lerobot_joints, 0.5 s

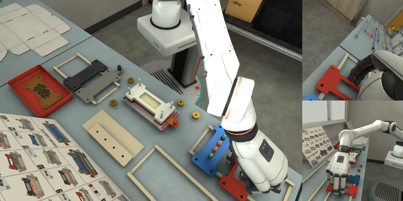R joints -64 58 44 16 62 -75, 321 784 22, -1 2 -100, -31 95 2, 49, tips 22 31 176, 34 102 178, 9 102 178, -14 57 90, -30 57 81. Torso joints 428. Base. Camera 632 753 561, -32 -48 -82, -85 53 2
{"j1.pos": -63.7, "j2.pos": 58.4, "j3.pos": 43.7, "j4.pos": 16.0, "j5.pos": 62.3, "j6.pos": -75.2, "grip.pos": 36, "thumb_x.pos": 21.6, "thumb_y.pos": 31.5, "thumb_z.pos": 176.2, "index_x.pos": 33.7, "index_y.pos": 102.1, "index_z.pos": 177.8, "middle_x.pos": 9.3, "middle_y.pos": 102.3, "middle_z.pos": 177.6, "ring_x.pos": -13.8, "ring_y.pos": 57.1, "ring_z.pos": 89.7, "little_x.pos": -29.9, "little_y.pos": 56.5, "little_z.pos": 80.7, "t1.pos": 427.8, "forward.pos": 0.0, "left.pos": 0.0, "turn_left.pos": 0.0}

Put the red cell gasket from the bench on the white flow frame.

{"j1.pos": -63.7, "j2.pos": 58.0, "j3.pos": 43.4, "j4.pos": 15.4, "j5.pos": 63.1, "j6.pos": -74.9, "grip.pos": 25, "thumb_x.pos": 22.2, "thumb_y.pos": 42.0, "thumb_z.pos": 174.2, "index_x.pos": 32.9, "index_y.pos": 95.8, "index_z.pos": 177.0, "middle_x.pos": 8.7, "middle_y.pos": 96.1, "middle_z.pos": 176.0, "ring_x.pos": -14.1, "ring_y.pos": 58.3, "ring_z.pos": 82.0, "little_x.pos": -29.7, "little_y.pos": 58.0, "little_z.pos": 74.5, "t1.pos": 427.8, "forward.pos": 0.1, "left.pos": 0.0, "turn_left.pos": 0.0}
